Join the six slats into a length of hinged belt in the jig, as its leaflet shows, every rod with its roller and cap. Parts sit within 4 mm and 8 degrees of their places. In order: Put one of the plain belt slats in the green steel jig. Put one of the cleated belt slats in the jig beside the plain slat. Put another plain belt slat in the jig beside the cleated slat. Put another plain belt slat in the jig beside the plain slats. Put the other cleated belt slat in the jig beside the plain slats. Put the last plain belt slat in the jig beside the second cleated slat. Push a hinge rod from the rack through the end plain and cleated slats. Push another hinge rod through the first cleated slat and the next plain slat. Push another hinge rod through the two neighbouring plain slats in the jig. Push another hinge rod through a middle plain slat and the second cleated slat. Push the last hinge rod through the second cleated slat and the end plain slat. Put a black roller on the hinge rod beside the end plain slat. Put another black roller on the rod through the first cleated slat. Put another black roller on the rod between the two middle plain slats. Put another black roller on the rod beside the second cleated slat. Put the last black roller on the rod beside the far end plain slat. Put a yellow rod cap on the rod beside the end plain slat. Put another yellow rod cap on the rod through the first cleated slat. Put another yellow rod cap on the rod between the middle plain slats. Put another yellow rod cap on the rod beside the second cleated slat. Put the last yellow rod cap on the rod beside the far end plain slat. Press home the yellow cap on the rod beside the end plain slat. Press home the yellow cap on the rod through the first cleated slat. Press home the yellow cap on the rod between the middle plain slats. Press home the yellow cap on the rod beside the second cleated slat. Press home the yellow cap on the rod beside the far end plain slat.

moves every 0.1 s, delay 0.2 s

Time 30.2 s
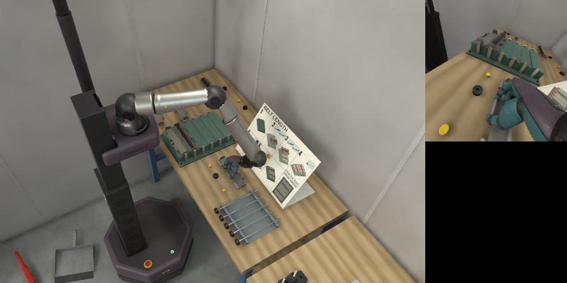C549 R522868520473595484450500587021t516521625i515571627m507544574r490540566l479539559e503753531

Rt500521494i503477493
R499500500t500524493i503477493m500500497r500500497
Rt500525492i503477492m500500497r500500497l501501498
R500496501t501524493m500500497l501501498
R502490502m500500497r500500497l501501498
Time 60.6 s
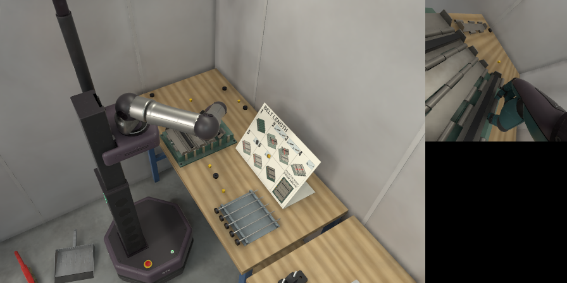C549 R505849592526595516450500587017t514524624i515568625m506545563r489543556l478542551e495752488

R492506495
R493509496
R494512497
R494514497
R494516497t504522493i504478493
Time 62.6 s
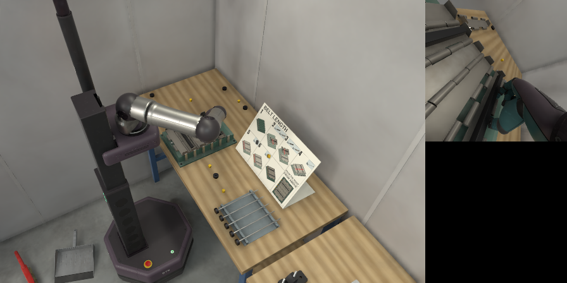C549 R505855591527595516450500587028t513518624i515578625m506543574r490540565l478539559e496756488

R502499501t503517496i502484497m500500497
Rt501512497i501489498m500500497r500500497l501501498
Rt500504500i500497500m500500497r500500497l501501498
Rt499501500i499500500m500500497l500500498
Rm500500497r500501498l500500498
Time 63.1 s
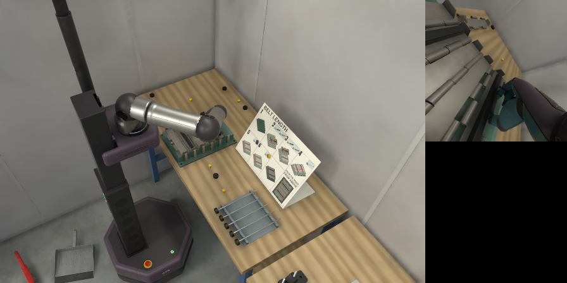C549 R506855592527595515450500587017t515524624i516570625m506543570r490540562l479540556e496756490

R500499500i500498500m500501499l500500499
Rt499501500i500498500r500501500
Rt499500500i500499500m500500502r500500501l500500501
Rm500500503r500500502l500500502
Rr500500503l501499503
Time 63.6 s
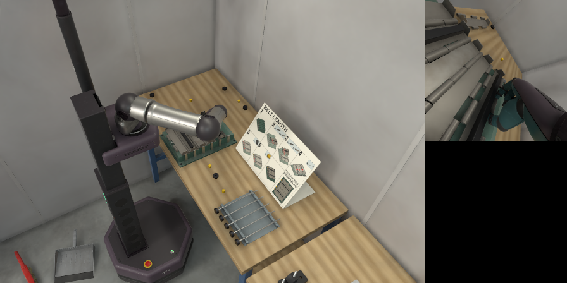C549 R506855592527595515450500587020t515523624i515573625m506544567r490541560l478540554e496755490

R499499500i500499500m500500503
Rt499500500r500500502
Rt499502500i500498500l500500501
R499499501t500507499i501493499
Rt501512498i502488498m500500497r500500498l500501498
Rt501514497i502487497r500500497
Rt500515497i501485497m500500497
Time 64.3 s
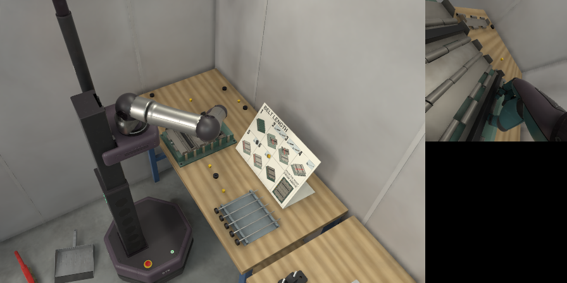C549 R506855592527595515450500587020t514523624i515572625m506544571r490541563l479539557e496755490

Rm500500497r500500497l501501498
R499499500m500500497l500501498
Rt501516496i502485496m500500497r500501497l500501498
Rt501519495i502482495m500500497l500500498
Rr500501498l500501498
R498499499t500514496i501487497m500501498r500501498
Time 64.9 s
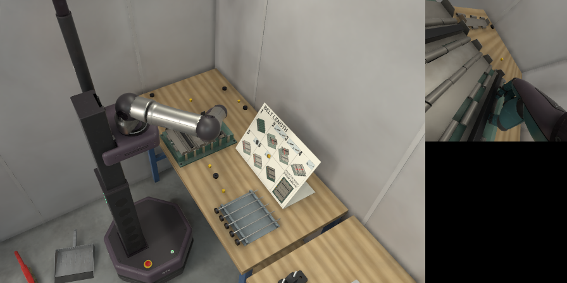C549 R506855592527595515450500587017t514524624i515570625m506544565r490541558l478541553e496756490

R496499498i502487497
R495498497t501518495i503484496r499501499
R493498496t501521494i503481495
R493498496t501524493i503478493
R494499497t502526492i503475492
R496500498t503529490i504472490
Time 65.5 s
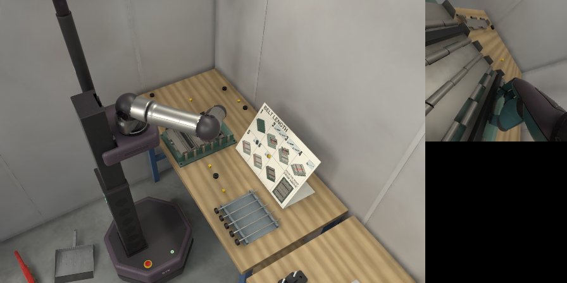C549 R505855592527595515450500587017t514525624i515570625m506545563r490543556l478542551e496755490

R498501499t501515496i502486496
R498502499t500499500i501500500
Rt500498500i500503500
Rt500496500i500504500
Rt500497500
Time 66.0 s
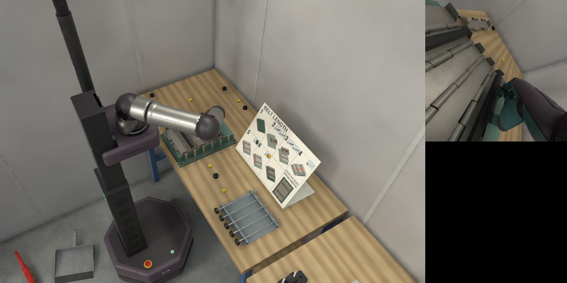C549 R504856591527595515450500587018t514524624i516570625m506545563r490543556l478542551e496754489

R499499500i500501500
hold
Rt500499500m500500502r500499501l500499501
Rt500498500m500499506r501497503
Rm500498507r500498506l500498503
R499500500t501499500m500499507l501498506
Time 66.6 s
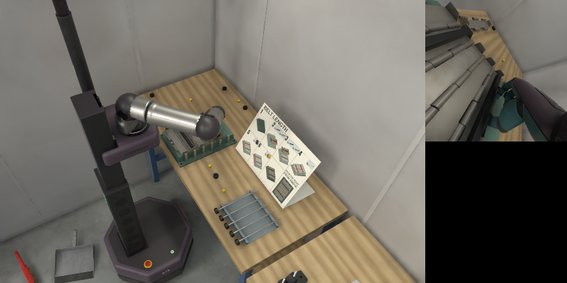C549 R504856591527595515450500587025t514520624i516575625m506545564r490542557l478542552e496754490

R499500501m500500506r500500503
Rr500500502
Rr500500502l500500502
Rm500500501r500500502
Rr500500502
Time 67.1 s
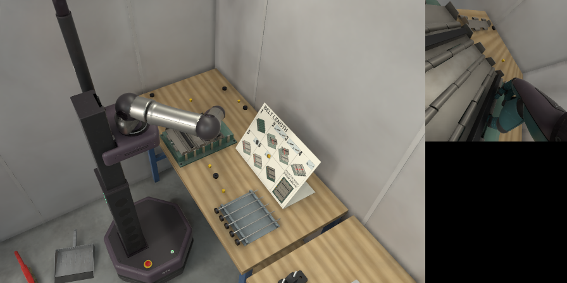C549 R504856591527595515450500587025t515518624i516575625m506543574r490540563l478539558e496754490

Rr500500502l501500501
R499498500
R499492500
R498484500t500497500i499504500
R493474502500500501500
R484469506499501503500
R468472513497501506500i500501500e502466519
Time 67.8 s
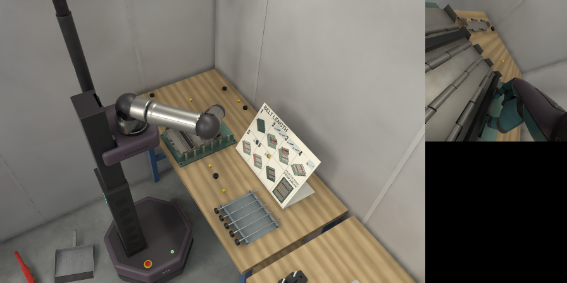C549 R504853591527595515450500587027t515517624i515577625m506543574r490540566l479539560e496753490

R452480520496502508500e505462536
R438488525495502511500e507461552
R432493526494502512500e505461564
R429496527494502512500e502464571
R429498527493502512500
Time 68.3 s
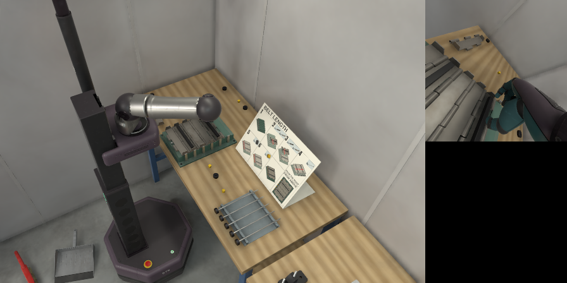C549 R487844598517598510452499588030t515516624i515578625m506543574r490540566l479539560e497739499

R429499527494502512500
R430499528494503513500
R429499527494503513500
R430501527494503513500
R431505526494502512500
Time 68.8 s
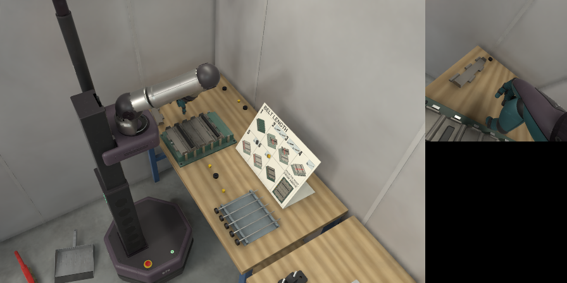C549 R457844610500600501455499590030t515516624i515578625m506543574r490540566l479539560e496726530

R434511525494502512500
R440520523494502511500
R447526520495502511500
R456528516495502509500
R464526513496502508500
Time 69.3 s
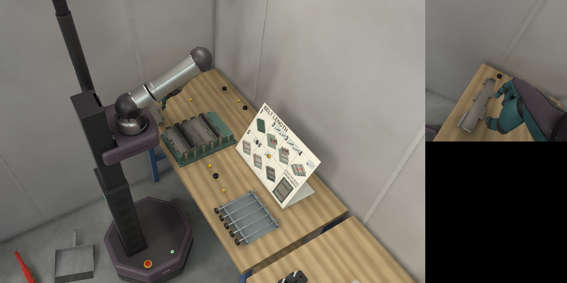C549 R429848621482598492459500591030t515516624i515578625m506543574r490540566l479539560e489727558

R473520509498502506500
R481514505499501504500
R490508502
R496503501500500501500
hold
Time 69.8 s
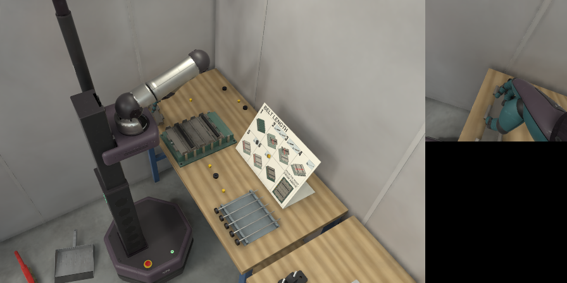C549 R416857626472595488461500592030t515516624i515578625m506543574r490540566l479539560e487739572

hold
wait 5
R500499497
hold
hold
hold
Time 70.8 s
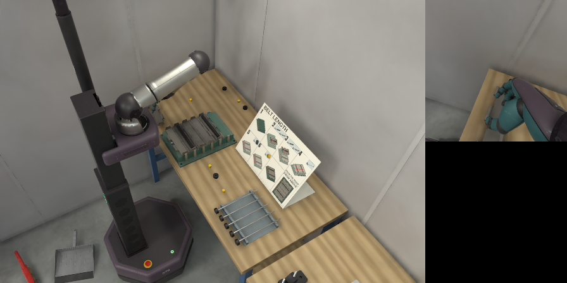C549 R416858626472595488461500592030t515516624i515578625m506543574r490540566l479539560e487741573

hold
R499503499
R499507498
R498514497
R498519497
R498523497
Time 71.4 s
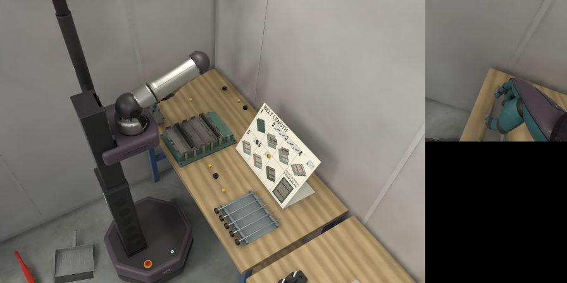C549 R416859626472595488461500592030t515516624i515578625m506543574r490540566l479539560e487742573

R499522498
R499518498
R500513498t500506500i500494500
R501507499t500512500i500488500
R502503500t500512500
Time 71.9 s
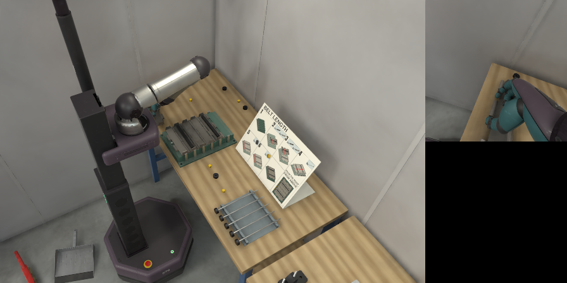C549 R415868625471595488461500592030t515516624i515578625m506543574r490540566l479539560e487750575

Rt500503500i500499500
Rt500509498i502492498m500500498r500500499l500500499
Rt500519495i503483495m500500497r500500497l500500497
R500501499t500526492i503477493m500500497
Ri502479494m500500497r500500497
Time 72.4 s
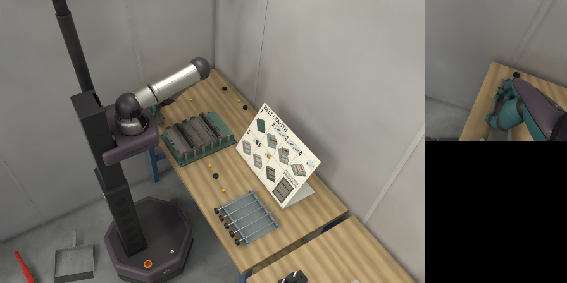C549 R416869625472595487461500592021t517521625i516571625m506543573r490540565l479539559e487751575

Rt500526493i502479494m500500497r500500497l501501498
R501497500t500525493m500500497l501501498
R503491501i503478493m500500497r500500497l501501498
R507481503m500500497r500501497l500500498
R510470504t502517496i503484496m500500497l500500498
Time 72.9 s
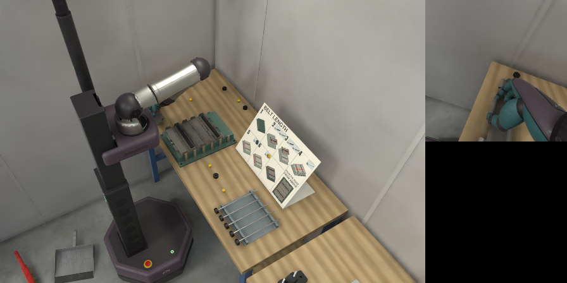C549 R416869625472595488461500592017t516524624i515569625m507543568r490540561l479540555e487751575

R512461504500503500500t502514497i503487497m500500497r500501497l500500498
R511456504500507500500t502517496i503485496l500501498
R510453502500514500500t502520495i502482495m500501498r500501498
R508450501500521500500t502522494i502479494l500501499
R507449498500527500500t503525492i502477492m500501499r499502499l500501499
